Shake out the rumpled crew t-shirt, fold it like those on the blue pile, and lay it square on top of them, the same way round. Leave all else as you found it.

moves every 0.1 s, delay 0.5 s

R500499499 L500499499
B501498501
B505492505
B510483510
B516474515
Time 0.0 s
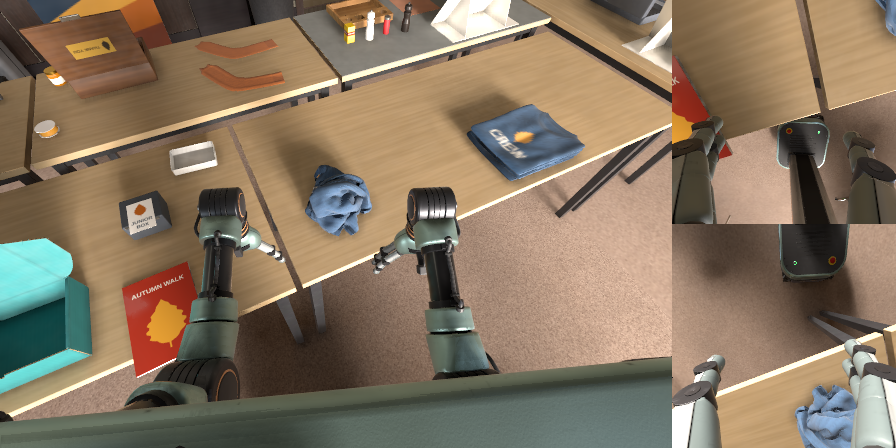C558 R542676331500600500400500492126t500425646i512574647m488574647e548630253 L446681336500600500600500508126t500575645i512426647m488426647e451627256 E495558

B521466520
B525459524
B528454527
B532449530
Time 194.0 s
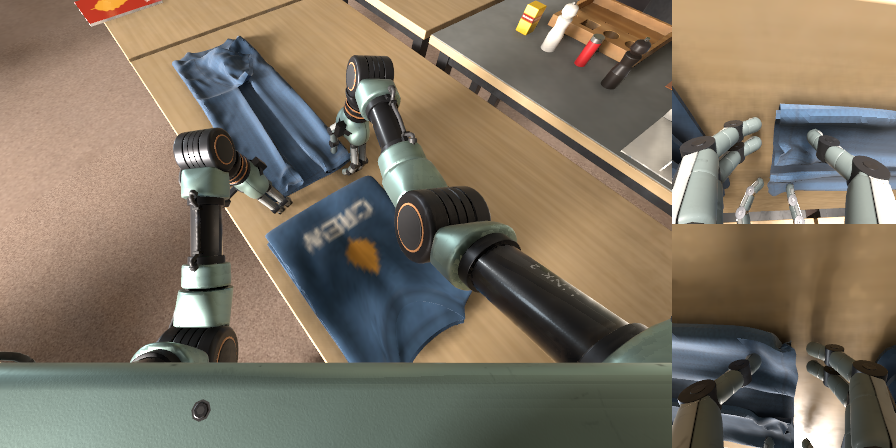C561 R503650381481598504557515419049t500466646i512532646m488533647e534593301 L465650354529591530439494579049t500534646i512468646m488467647e449626263 E500560

R499505500t500504499i500499501m500497499 L500504501t500496499i500502500m500503499
R499505501t500509498i500495500m500493499 L499504502501500501500t500491498i500506500m500507499
R498505502t500517495i500488498m500487497 Lt500483495i500513498m500513497
R498506502t500517495i500486498m500487497 L498504503t500483495i500515498m500514497
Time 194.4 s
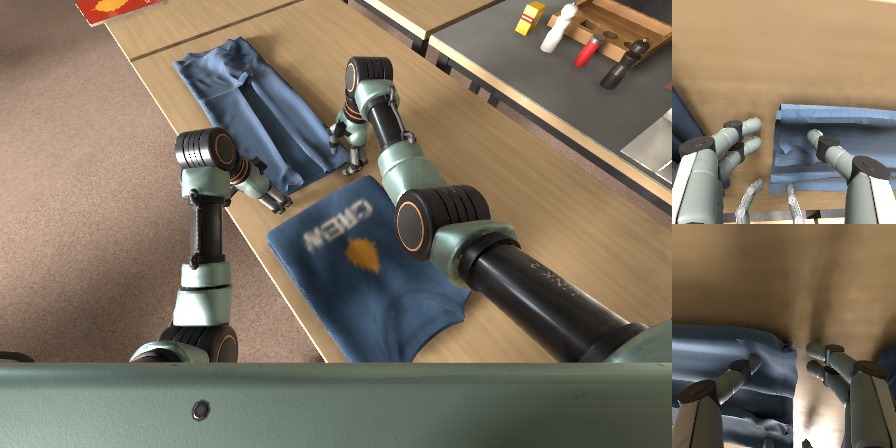C561 R503650381481598504557514419049t500466646i512531646m488533647e534592301 L465650355529591529439494579049t500534646i512468646m488467647e448626264 E500560

Rt500520493i500482496m500483495 Lt500480493i500521496m500517495
R498503501500500501500t500514496i500487498m500488497 L498502502t500488497m500512498
Rt500509498i500491499m500491498 L498501501t500497501i500506500m500505500
Rt500504501i500495501m500495501 Lt500502503i500502502m500501502
R500500499t500502501i500497501m500497501 Lt500503503
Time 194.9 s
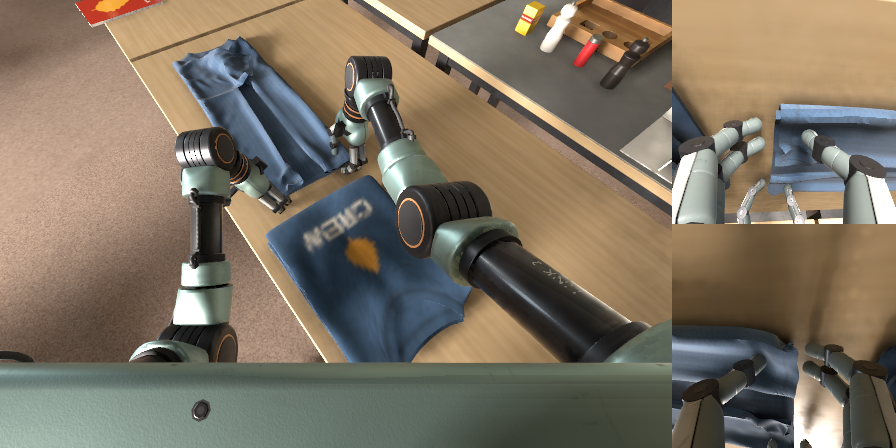C561 R503651381481598504557514419035t500475644i512529645m488526646e534591303 L464650355529591529439494579036t500525644i512470645m488474645e448626264 E500560

R499500500t500500502i500499501m500498501 L500500500t500503503i500499503m500499502
R499501500t500499502i500500501m500499501 Lt500503502i500497502
Rt500497502i500501501m500501501 Lt500503502i500497502m500498501
Rt500497502i500501502m500501501 Li500497502m500499501
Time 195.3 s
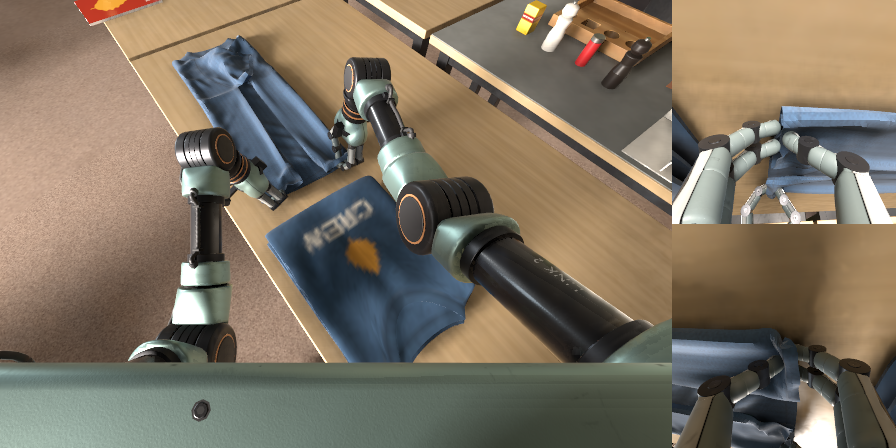C561 R502652381481598504556514419003t500492639i512512642m488512642e534590302 L464651355529591530439493579001t500508639i512489642m488489642e448626263 E500560

Rt500496502m500501501 L500502500t500502501i500497502m500498501
Rt500496502i500502502m500502501 Lt500502501i500496502
Rt500495502i500504502m500503501 L500502501t500503502m500498501
Rt500498502i500502502m500501501 Lt500501502i500498503m500500501
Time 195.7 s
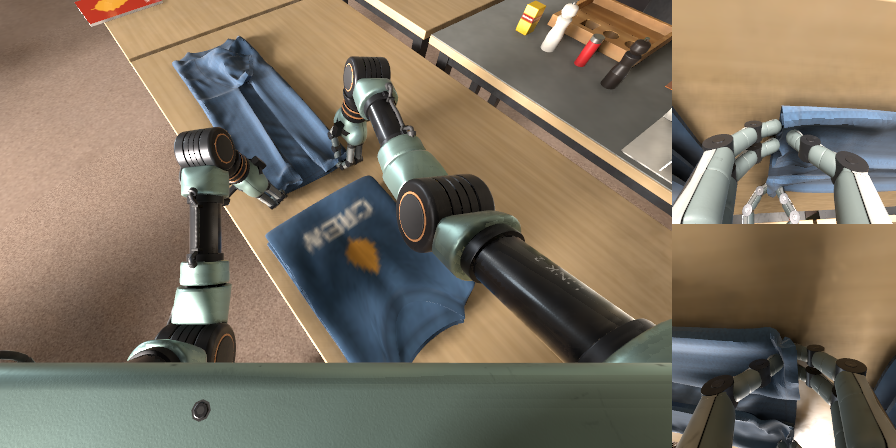C561 R502651382481598504556515419004t500491642i512512644m488511644e534589303 L464651356529591530439493579006t500512643i512489644m488488645e447626264 E500560

R499503500t500501500m500499500 Lt500497499i500499501m500503499
Rt500506498i500498500m500495498 L500502500t500490496i500504500m500508497
Rt500509496i500495499m500492497 Lt500488495i500506499m500510497
Rt500507497i500496499m500494498 Lt500493497i500505499m500506498
Rt500504499i500498500 Lt500498500i500502500m500502500
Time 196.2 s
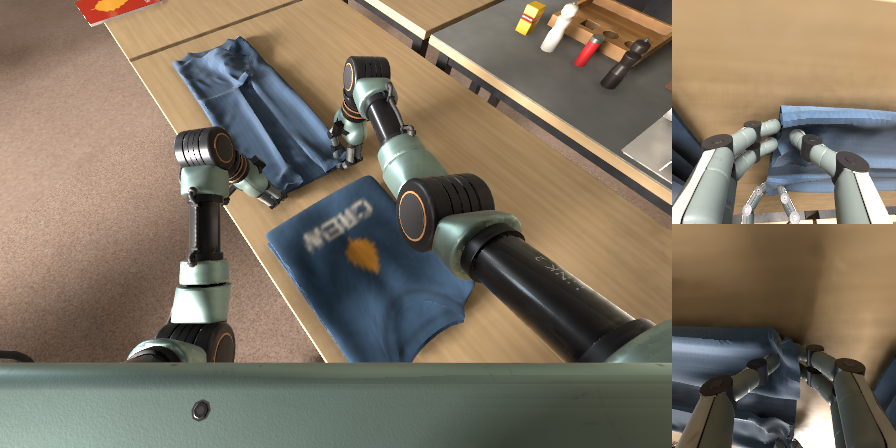C561 R502651382481598504556515419010t500486644i512512644m488514646e534589303 L463651356529591530439493579011t500515645i512488644m488486646e447626264 E500560

Rt500505499i500497500 Lt500499500i500502500m500501500
Rt500511495i500492498m500492497 L500502500t500496499i500504499m500503499
Rt500516492i500488496m500487495 Lt500493497i500506498m500505498
Rt500520489i500484494m500484493 Lt500486492i500512495m500511495
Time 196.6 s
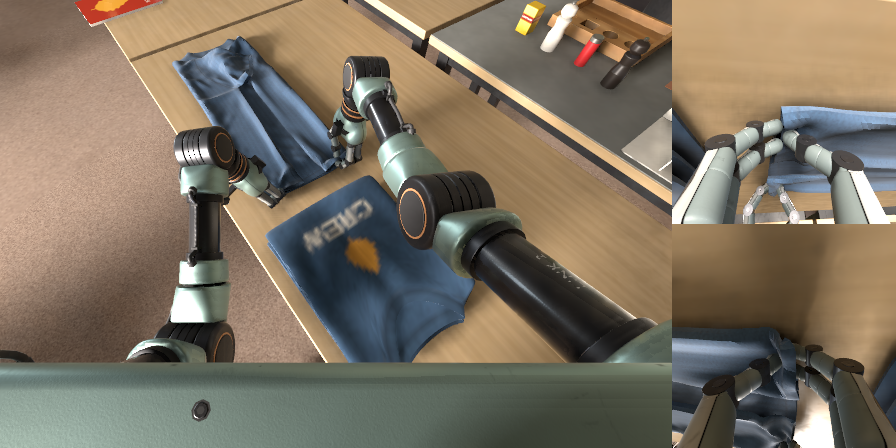C561 R502651383481598504556515419004t500490643i512511644m488510645e534588304 L463651356529591530439493579000t500508642i512490644m488492644e447626265 E500560

R500502499t500520488i500484493m500483492 Lt500483490i500515494m500514494
Rt500521488 Li500515493
L499501500t500486492i500515494
Li500514494m500510495
Lt500487493m500511495
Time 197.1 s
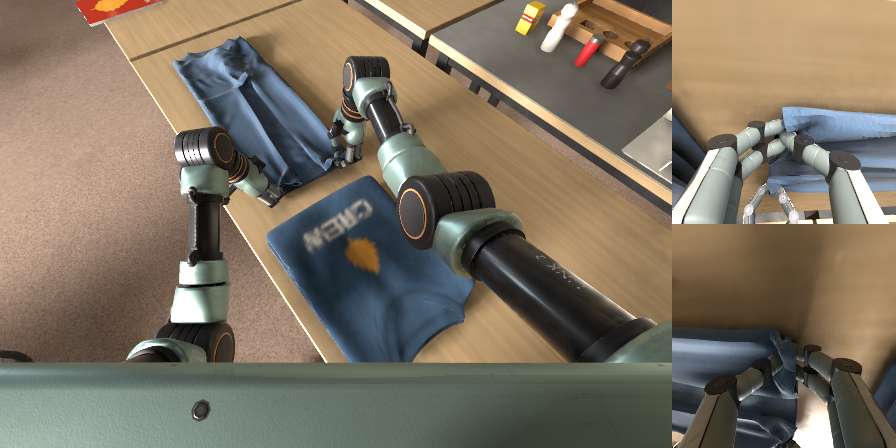C561 R502651383480598504556515419000t500492643i512509644m488509645e534588304 L463651356529591530439493579000t500504642i512492644m488495643e447626264 E500560

Lt500488493
Lt500492496i500505498m500508496
Lt500497500i500501501m500505499
Lt500499501i500499502m500503500
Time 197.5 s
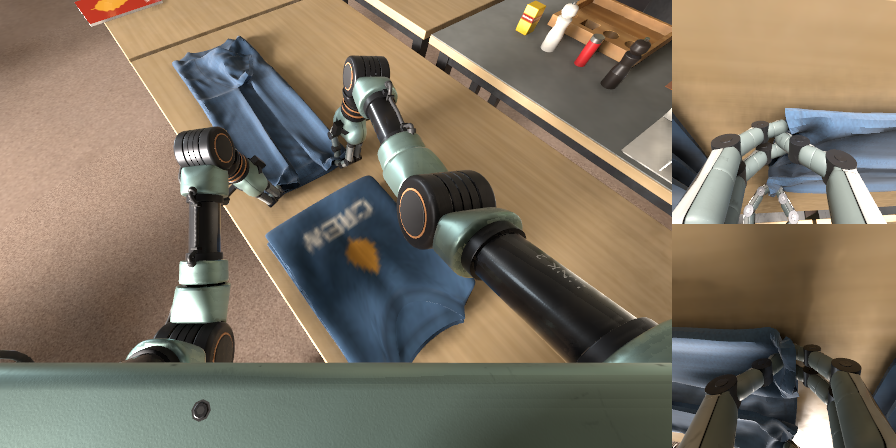C561 R502651383480598504556515419000t500492643i512509644m488508645e534588304 L463651356529591530439493579000t500500639i512496643m488499642e447626264 E500560

Li500500501
Lt500497499i500501500m500505498
Lt500495498i500502499m500507497
L502498498499500500500t500499500i500499501m500503499
L503495497t500507503i500493503m500497501
L504493497498500500500t500516504i500485503m500488502
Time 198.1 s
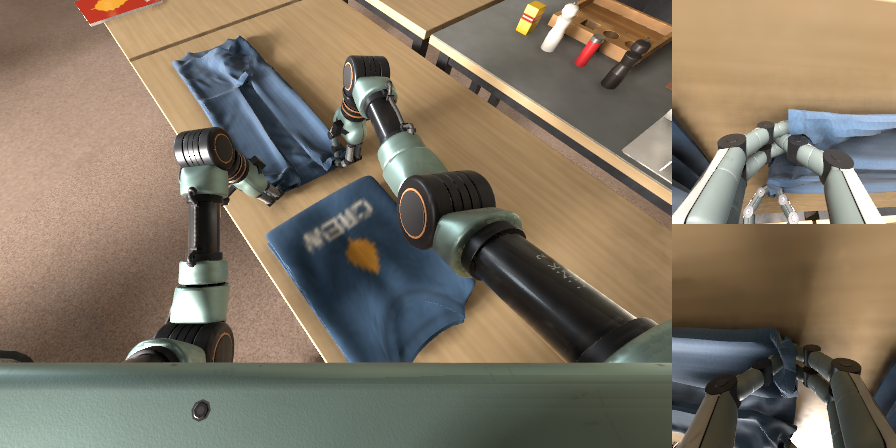C561 R502651383480598504556515419000t500492643i512509644m488508645e534588303 L463651356529591530439493579000t500499641i512501643m488498644e447626264 E500560

L503492497498501501500t500512504i500490503m500493502
L502493497498501501500t500519504i500483503m500486502
L502494498t500509503i500492502m500495501
L502494499498500500500t500511501i500489500m500490500
L501494500498501501500t500504500i500496500m500497500
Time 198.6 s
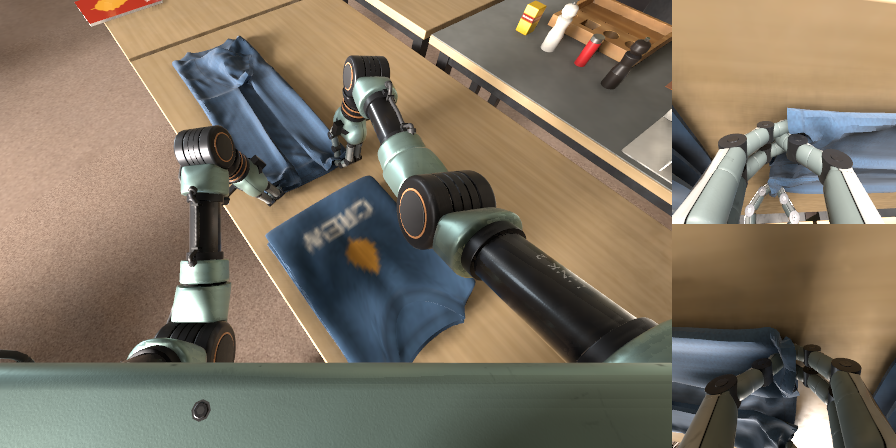C561 R502651383480598504556515419000t500492643i512509644m488508645e534588303 L464650356529591529439494579000t500499642i512500644m488497645e448626264 E500560

L501495500498501502500t500509500i500491500m500491500
L501496500498500502500t500503500i500497500m500497500
L500496501497500502500t500507500i500492500m500492500
L500496502497500503500t500503500i500497500m500496500
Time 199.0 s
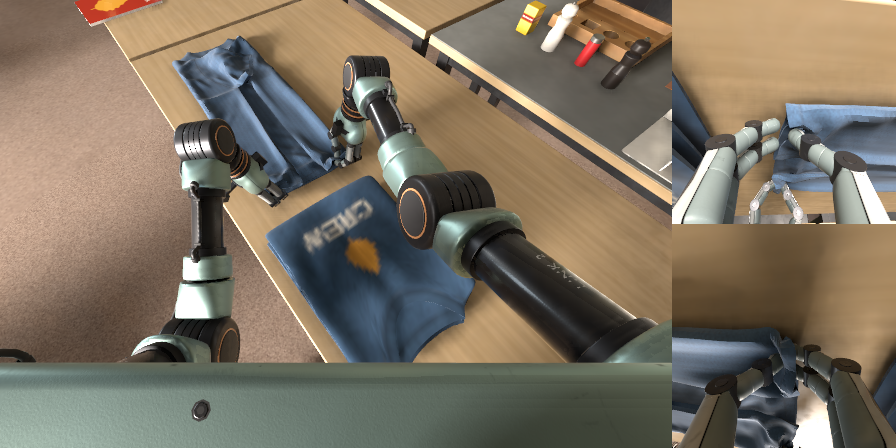C561 R502651383480598504556515419000t500492643i512509644m488508645e534588303 L464648355528592527440495580009t500514645i512488647m488487647e449625266 E500560

L500496502498500503500t500507500i500493500m500493500
L499497502498500503500t500503500i500497500m500497500
L499497503497500503500t500507500i500493500m500494500
L499497504497500503500t500503500i500497500m500497500
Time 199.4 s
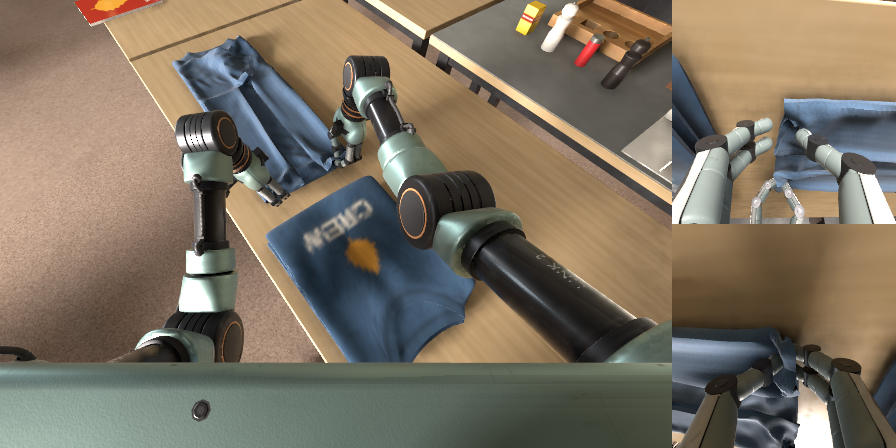C561 R502651383480598504556515419000t500492643i512509644m488508645e534588303 L465646355526594524440496580026t500522646i512479647m488479647e451624268 E500560

L498497505498500502500t500506500i500494500m500493500
L498498505498500502500
hold
L500499501i500498500
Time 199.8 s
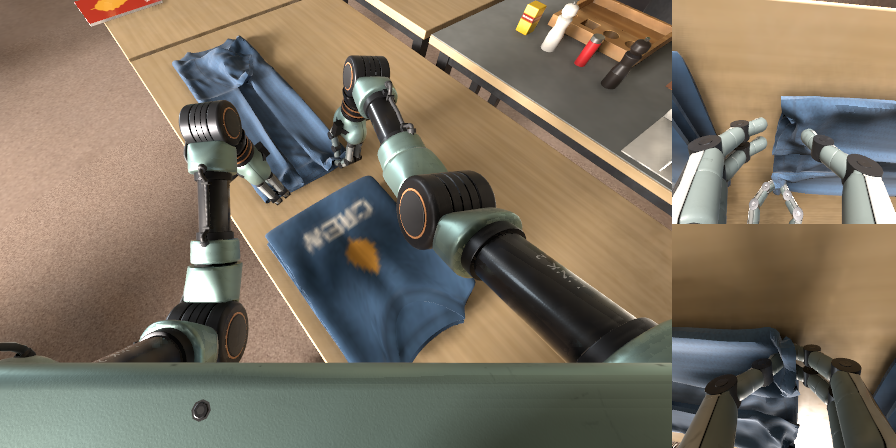C561 R502651383480598504556515419000t500492643i512509644m488508645e534588303 L464645355522595520440497580038t500528646i512473647m488473647e452622271 E500560

Lt500501500
hold
hold
hold
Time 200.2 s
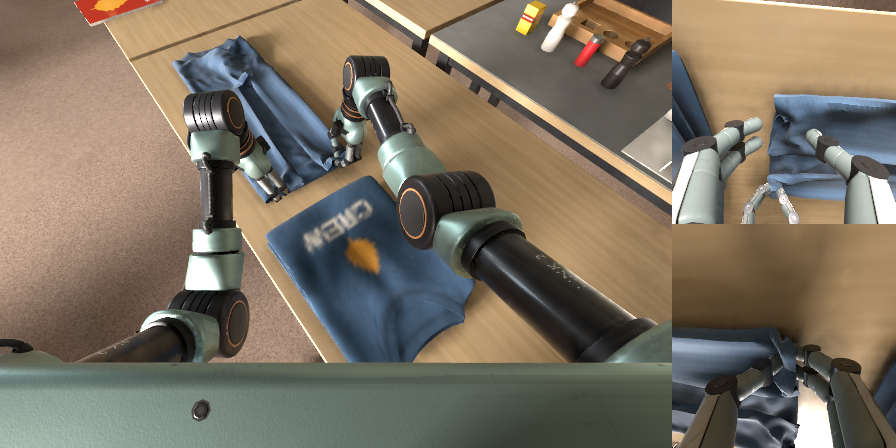C561 R502651383480598504556515419000t500492643i512509644m488508645e534588303 L464644357519597516441498580049t500534646i512468647m488467647e453620275 E500560

hold
L500501500
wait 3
L500503499499500501500
L500507499
L500508499499501501500
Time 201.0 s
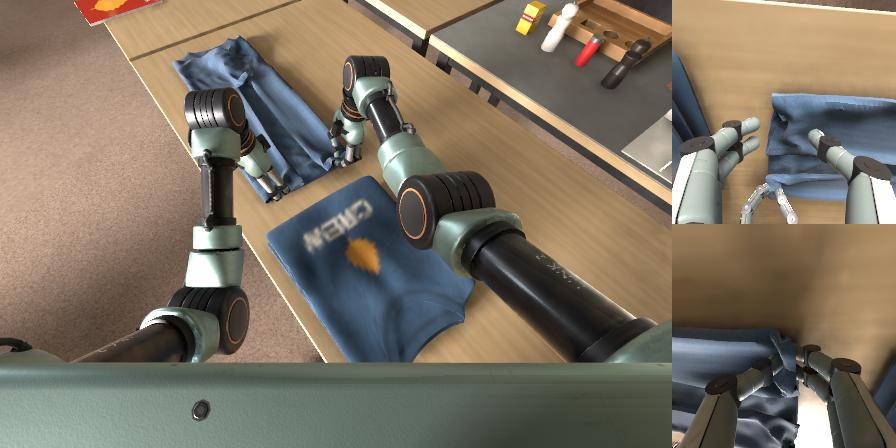C561 R502651383480598504556515419000t500492643i512509644m488508645e534588303 L463644358519597516441498580052t500535646i512466647m488466647e452620276 E500560

L500509499498501501500
L500509499498500501500
L500509499
L500509499499500501500
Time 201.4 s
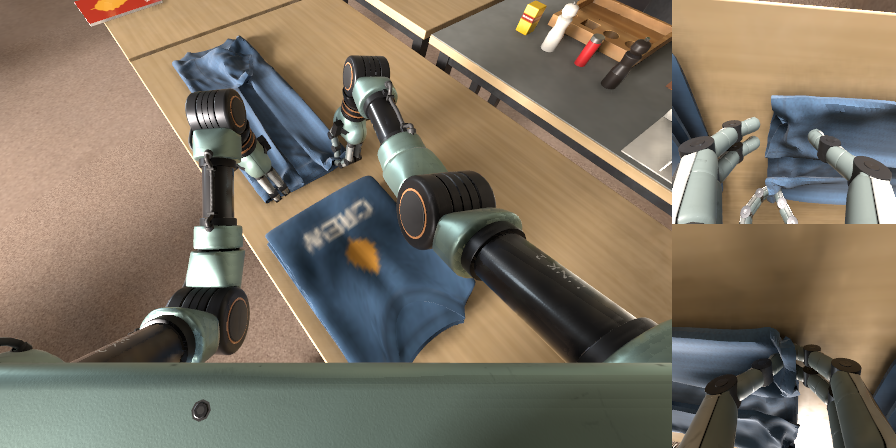C561 R502651383480598504556515419000t500492643i512509644m488508645e534588303 L463645358518597515441498580052t500535646i512466647m488466647e453620276 E500560

L500508500499500501500
L500505500499500501500
L500505499
hold
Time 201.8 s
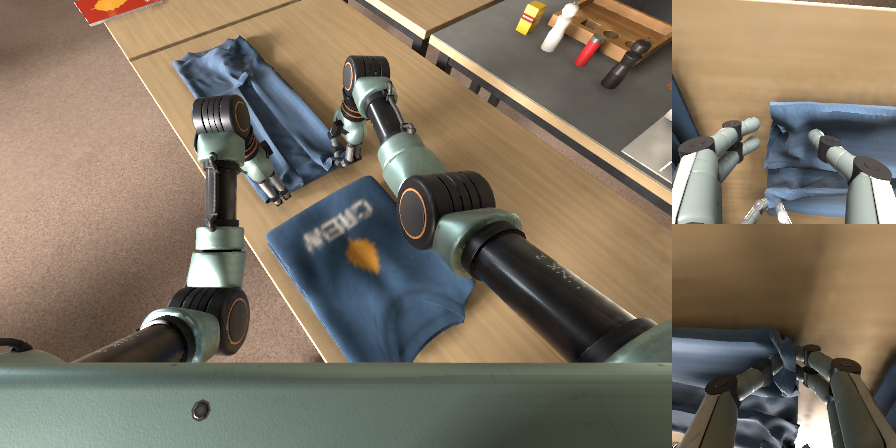C561 R502651383480598504556515419000t500492643i512509644m488508645e534588303 L463649357517598513441499581052t500535646i512466647m488466647e453620276 E500560

Lt500501500
Lt500498500i500503501m500503500
L499505500t500496499i500502500m500503499
Lt500490498i500507499m500508498
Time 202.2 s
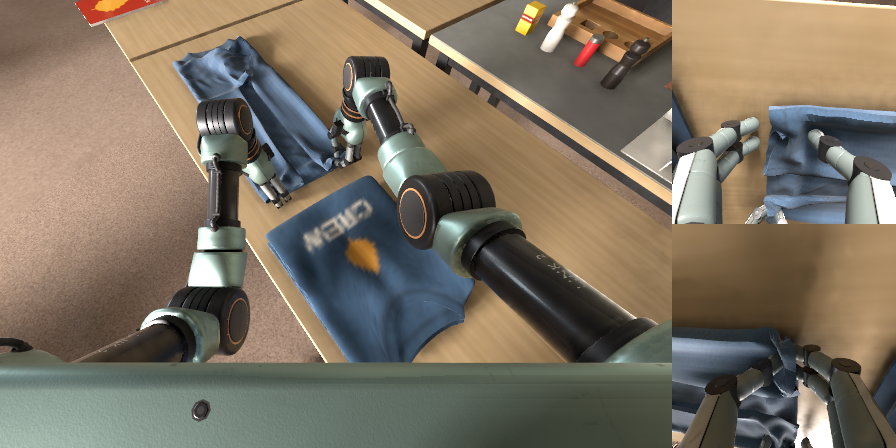C561 R502651383480598504556515419000t500492643i512509644m488508645e534588304 L463651358516598512441500581052t500535645i512465646m488466647e453620276 E500560

L499505501t500482496i500514498m500513497
L498505501t500480495i500518497m500514497
L498504501t500478493i500522496m500517496
Lt500481493i500520496m500516496
L499503501t500487496m500513497
Lt500495500i500508499m500507499
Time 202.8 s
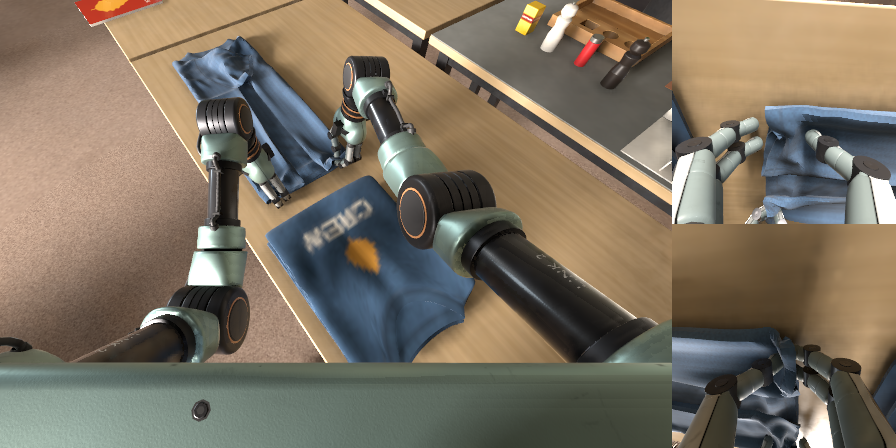C561 R502651383480598504556515419000t500492643i512509644m488508645e534588304 L463651358516598512441500581044t500530644i512466646m488471646e452620276 E500560

L499501500t500500502i500503501m500503501
L499501501t500501503i500502502m500502501
L499502501
Lt500501502i500501501m500502500
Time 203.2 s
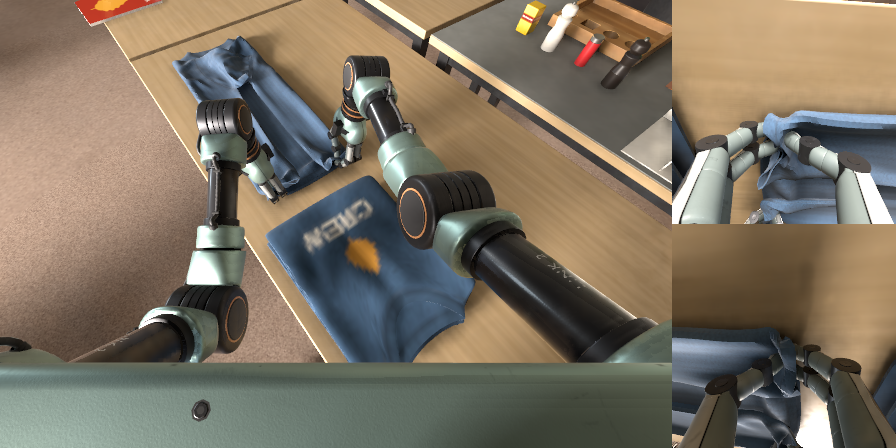C561 R502651383480598504556515419000t500492643i512509644m488508645e534588303 L463652358516598512441500581001t500506638i512488642m488489642e452620276 E500560

Lt500500501i500502501
L499503501t500498500i500504500m500504499
Lt500495499i500506499m500506499
Lt500488495i500512496m500512496
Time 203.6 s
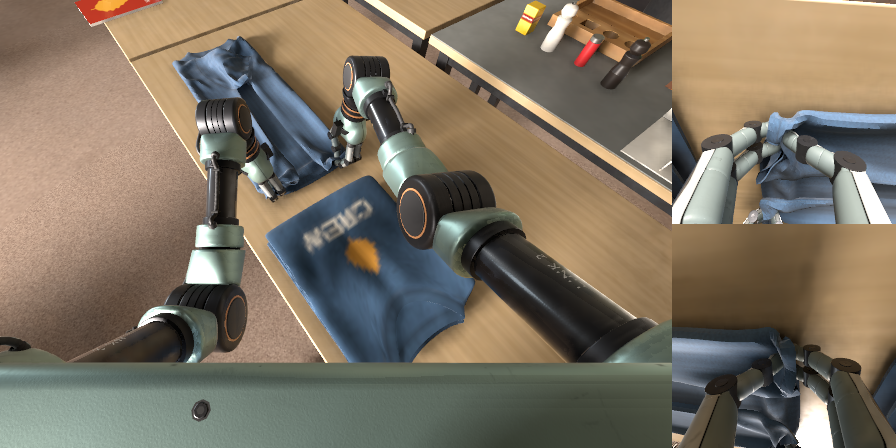C561 R502651383480598504556515419000t500492643i512509644m488508645e534588304 L462652359516598512441500581000t500507640i512489643m488490643e452620277 E500560

Lt500486493i500514495m500514494
Lt500484491i500516494m500516493
L499504500t500484491
Lm500516493
Lt500483491i500516494
